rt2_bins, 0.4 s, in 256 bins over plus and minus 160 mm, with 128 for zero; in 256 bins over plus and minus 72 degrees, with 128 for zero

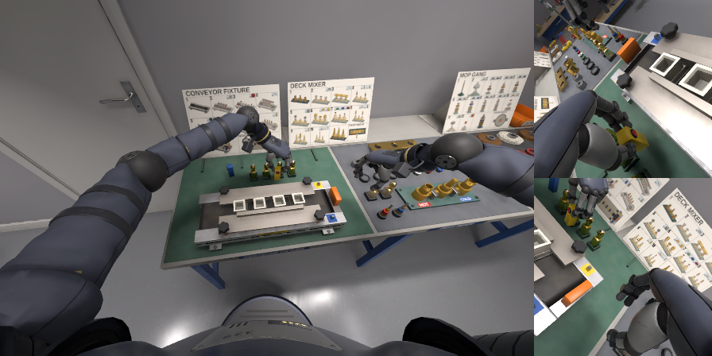R 478 -310 172, -1 -1 -100, 91 42 -1, 42, tips 15 18 124, 24 76 125, 6 75 126, -9 40 66, -22 39 59. L 585 -41 108, 0 0 -100, 13 99 0, 17, tips 15 -31 124, 23 -63 125, 6 -62 125, -10 -40 59, -21 -40 54. Base. Head 0 50. Camera 127 0 602, 64 0 -77, 0 -100 0

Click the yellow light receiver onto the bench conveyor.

0 128 128 128 128 128 128 142 128 128 128 128 128 128 128 128 128 128 128 128 128 128 128 113 73 170 128 128 141 250 128 128 128 128 128 128 128 128 128 128 127 127 128 127 127 128 128 128 128 128
